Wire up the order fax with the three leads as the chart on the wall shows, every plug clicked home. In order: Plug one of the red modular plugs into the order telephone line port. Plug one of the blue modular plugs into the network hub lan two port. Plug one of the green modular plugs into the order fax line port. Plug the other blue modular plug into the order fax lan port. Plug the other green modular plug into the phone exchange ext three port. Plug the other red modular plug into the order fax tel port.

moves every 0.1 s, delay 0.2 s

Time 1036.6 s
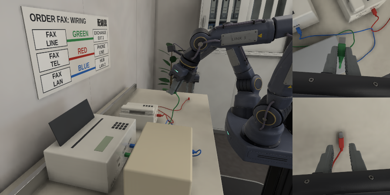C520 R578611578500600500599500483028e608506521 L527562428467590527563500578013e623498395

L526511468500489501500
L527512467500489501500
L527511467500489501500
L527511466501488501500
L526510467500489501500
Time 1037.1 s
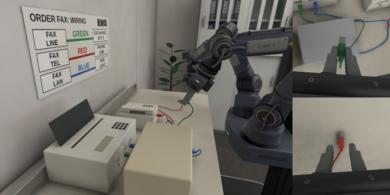C520 R578611578500600500599500483028e607505521 L539568411460589520545500589013e640506381

L521512470500491501500
L516515472500493500500
L510518476500495500500
L507520478500497500500
L505521480500498500500
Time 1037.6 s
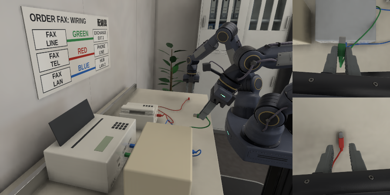C520 R578610578500600500599500483028e607506521 L549575395456589514530500595013e652511378

L504521480500498500500e500502497
L504520480499497500500e499502497
L504519481
L504517483500498500500
L504515485500498500500
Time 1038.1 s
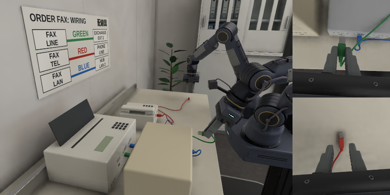C520 R578610578500600500599500483028e607506521 L551586385455589512525500597013e652512377

L503510489
L502506493
L501502497
hold
hold
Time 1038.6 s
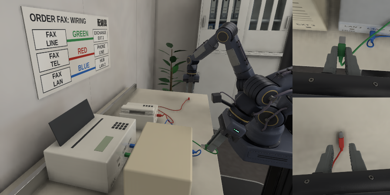C520 R578610578500600500599500483028e607506521 L552592379455589511524500597013e651512376

hold
L501501499
L500502498
L499504495
L498507493
L497510490500499500500
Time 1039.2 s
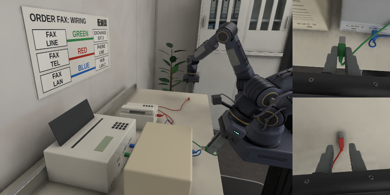C520 R578610578500600500599500483028e607506521 L552593377455589511524500597013e650512376

L498512489
L498512488
L497512488
L496511488
L495511488
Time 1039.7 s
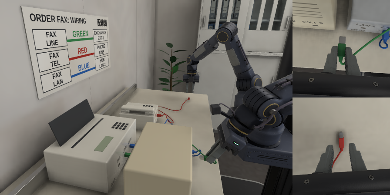C520 R578610578500600500599500483028e607506521 L550600372455589511523499597013e646513373

L496511488
L497511488
L497512487
L497512487499499500500
L497511487
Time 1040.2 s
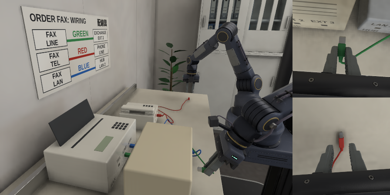C520 R578610578500600500599500483028e607506521 L547606366455589511523499597013e642516368

L497511488
L497511487
L497512488
L496509491
L494505495
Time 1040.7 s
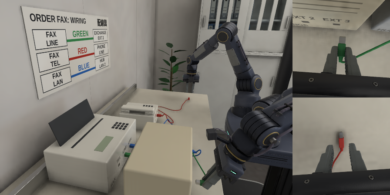C520 R578610578500600500599500483028e607506521 L545612359455589511522500598013e638521363

L493501498
L493500500
L494500502
L494500502
L496500501
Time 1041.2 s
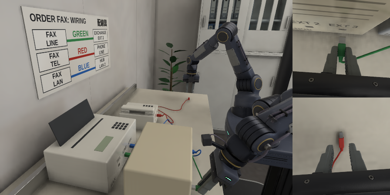C520 R578610578500600500599500483028e607506521 L541614358455589510522500598013e635523361

L498500501
hold
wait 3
L500498500
hold
L499498500
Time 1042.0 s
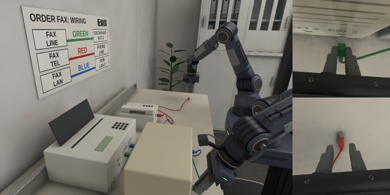C520 R578610578500600500599500483028e607506521 L540615359455589510522500598013e633523360

L498499501
L498499501
L498499501
L498499501
L498499501
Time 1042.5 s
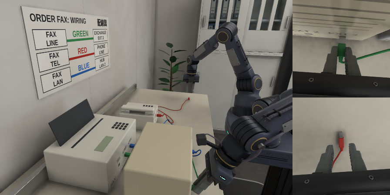C520 R578610578500600500599500483028e607506521 L538614359455589510522500598013e632523360

L498499501
L497499501
L496499502
L496499502
L497499502
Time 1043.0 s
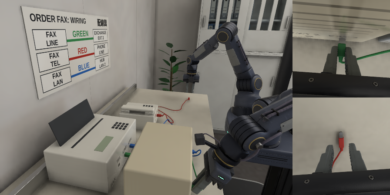C520 R578610578500600500599500483028e607506521 L537614359455589510522500598013e631523360

L496499502
L495499502
L495500502
L495500502
L495499502
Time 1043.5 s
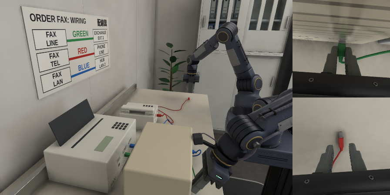C520 R578610577500600500599500483028e607506521 L536614359456589510522500598013e630523360

hold
L496499502
hold
hold
hold
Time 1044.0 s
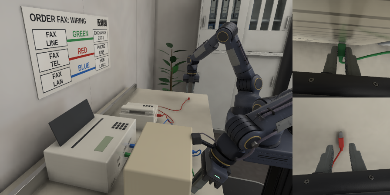C520 R578610578500600500599500483028e607506521 L536614359456589510522500598013e629523360

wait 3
L496499502
hold
L495500502
L495500502
L494500501
hold
L494500502
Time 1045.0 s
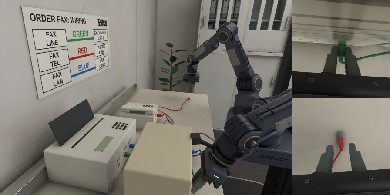C520 R579610578500600500599500483028e607506521 L535614359456589510522500598013e629524360

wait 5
L493500503
L492500503
hold
L493500502
hold
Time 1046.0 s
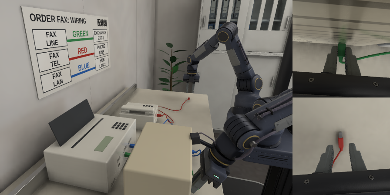C520 R579610578500600500599500483028e607506521 L535614360456589510522500598013e628523360

L493500502
hold
L493500502500500502500
hold
hold
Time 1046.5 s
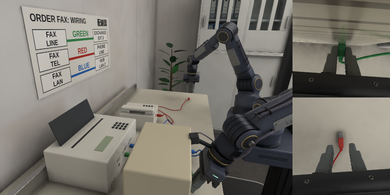C520 R579610578500600500599500483028e607506521 L535614360456589510522500598013e628524360

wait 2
L495500501
hold
L496500501
L497500501
L498500500
L499500500
L500499501
L501499501
L502499500
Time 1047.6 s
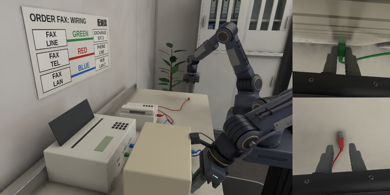C520 R578610578500600500599500483028e607506521 L535614360455589510522500598013e629524360

hold
L503499500
hold
hold
hold
L501499500
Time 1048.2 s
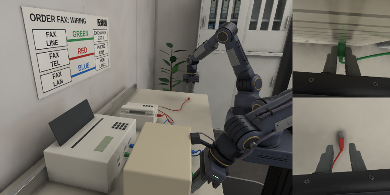C520 R578610578500600500599500483028e607505521 L535614360455589510522500598013e629524360

L500499501500500500515
L499499501
hold
hold
hold
hold
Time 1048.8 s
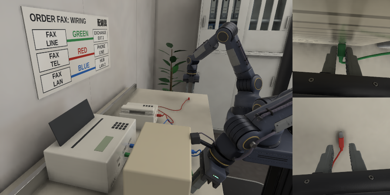C520 R578610577500600500599500483028e607506521 L534614360455589510522500598028e629524359

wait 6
R501501501 L502496500
R502502502500500500497 L503493500
R502504503 L504486499
R502506504500501500500 L505481499
R502509505500502500500 L507475499
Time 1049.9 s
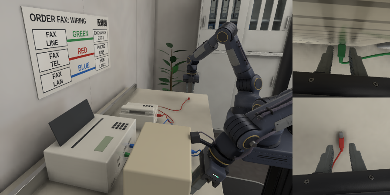C520 R578611578500600500599500483028e607506522 L535612360455589510522500598028e630523360

R502511505500502500500 L508473499
R502512505500502500500 L509474501500497499500
R503512505500502500500 L510475504500494498503
R503512505500502500500 L511479510500488496500
R503511505 L512483515501484494504
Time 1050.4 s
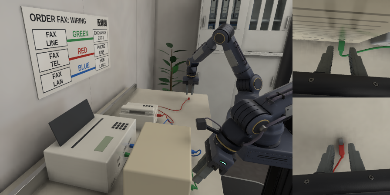C520 R579616580500600500598500480025e603508525 L538600359455589509519500598028e635515368

R502510503500501501500 L512486517501482493500
R501508502 L513488518500482493500
R501507500 L513488518500482494500
R501506500 L512488518501482494500
R501504500 L509490516502482494500
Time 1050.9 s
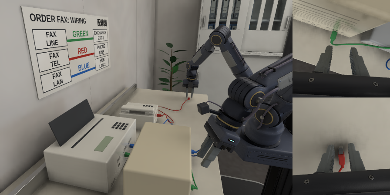C520 R579622582500600500598500478025e601510528 L544593367464593497491500600032e633502386

R500502500500500500475 L505493516502481495503
L501496516503481496500
L500497516504481496500
L499497515504482496500
L499497516504482496500
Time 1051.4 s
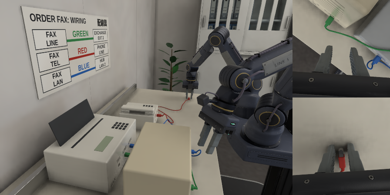C520 R579623582500600500598500478009e600511528 L546589375475596491459498591034e631500391

L499496516504481496500
L500496516504481496500
L500497516504481496500
L500497516504482497500
L499497515504482497500
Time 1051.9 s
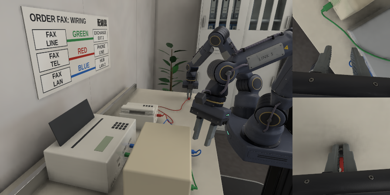C520 R579623581500600500598500478007e600511528 L545588383485598490431497572035e625498394

L499496515503482496500
L499496516503482496500
L500496516504482496500
L500496514504483497500
L499496512503486498500
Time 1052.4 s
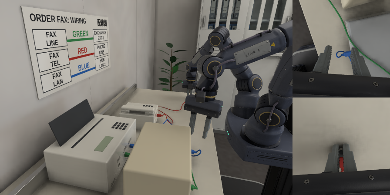C520 R579623582500600500598500478007e600511528 L544586391494600493411498545035e620497398

L500498509502490498500
L500499506501493499500
hold
hold
L501499500
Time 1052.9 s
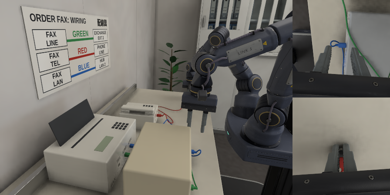C520 R579623582500600500598500478007e600511528 L544585396499600496404500527035e617497399

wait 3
R501499501
hold
hold
R501500500
hold
hold
R501497500 L501498502501499499500
R500494500 L501497504501497498500
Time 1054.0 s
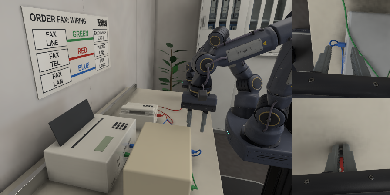C520 R579623582500600500598500478007e600511529 L544585396499600496404500527035e617497399

R500490499 L500495507502494497500
R500485499 L499493511503491495500
R500480498 L498490514503488494500
R499478496 L499489517503486493500
R494477488500496501500 L499489518504486493500
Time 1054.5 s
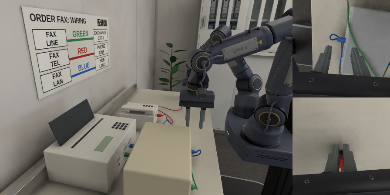C520 R579617581500600500598500478007e603508526 L543582400506600500401506515035e613497402

R488476479500492502500 L499489517504486493500
R485476472500489503500e517490480 L498488516504486493500
R484477471499488503500e518491481 L498488517504486492500
R483477470499488504500e520491483 L498488517504485492500
R483477471500488504500 L498489516503485493500
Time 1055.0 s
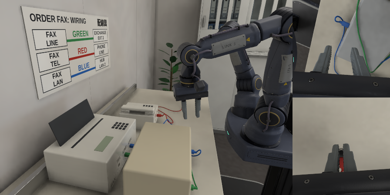C520 R573605571496600500600504492007e612503517 L541577409518598510402519491035e607497407

R482475469500488504500 L498488517504486493500
R482475469500488504500 L498488518504486492500
R483476469499488503500 L498488518504486492500
R483477469499487504500 L497488518504485493500
R483478468499487505500 L497488518504486493500e490501511
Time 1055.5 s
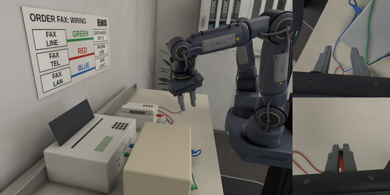C520 R564593555490599498599510513007e622499510 L540571418527594522411533468035e601498411

R483479466498487506500 L497487518504486493500
R485482464497487507500 L496487519504486493500
R487485463496487508500e516496500 L496487518504485493500
R487485462495487508500 L497488518503486492500
R485483461495486508500 L497488518503486492500
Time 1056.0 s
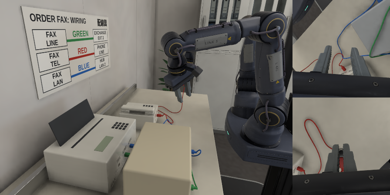C520 R555584537480598491591522534007e631496509 L537565427531588535427546450035e596499415

R485482462495486509500 L497488519504486493500
R485483462495486509500 L497487518504485493500
R486485462495487508500 L497487518504485493500
R486486460495486508500 L496487518504486493500
R487489460494486508500e499500502 L497488517504486493500
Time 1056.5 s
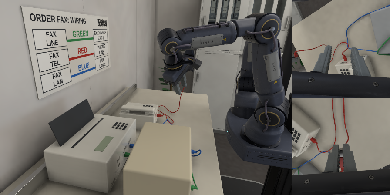C520 R547576517471593477576537553007e636495512 L535559436532581549449558437035e594500417

R488491460493486508500 L497487517504486493500
R487493458493486507500 L496486518504485492500
R486494458492486507500 L495487518504486493500
R487496459491486506500 L496488517504487493500
R488496460491486506500 L497490516503488494500
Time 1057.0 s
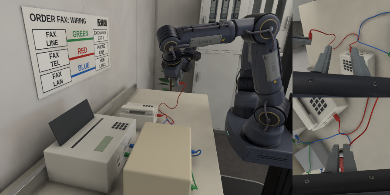C520 R540572496467585459556552564007e633495513 L533552445528574562474568431035e594500418

R488496459491486506500e481506496 L500498514502492496500
R488496460492487506500 L503506513
R489496462492487505500 L505511512
R491497469493489504500 L505512512
R494498478495493503500 L506512512
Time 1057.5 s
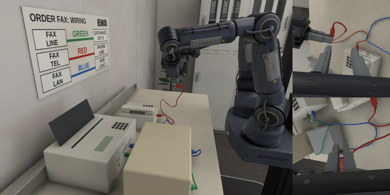C520 R533570475472575440534566567007e624498512 L532553452525570567486571431035e595499419

R497498486497496503500 L506511512
R500498494 L506511511
R501499498499499501500 L505511511
L504510510
L504508509
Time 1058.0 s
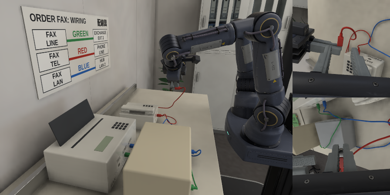C520 R531569468474571434526571565007e620500511 L534559457525570567486571431035e596498420

L504505507
L503503505
R501499501
L501500501
hold
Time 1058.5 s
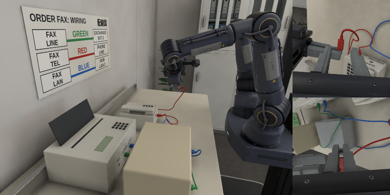C520 R531569468474570434526571565007e620500511 L535562460525570567486571431035e596498421

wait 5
L502500501
L502501502500500500497
L503503505
L503504507
L504506508500501501500
L504507507
